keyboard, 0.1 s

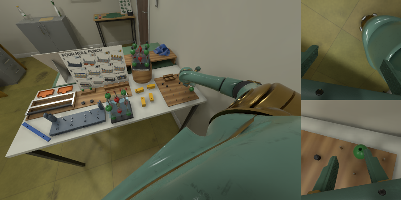R 305 534 594, 46 74 48, 72 0 -69, 45. L -293 669 -246, 0 100 0, 79 0 62, 110. Base. Head -38 51. Camera 1418, 0 78 63, 100 0 0

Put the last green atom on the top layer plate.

R> d10 f2 w3 e1
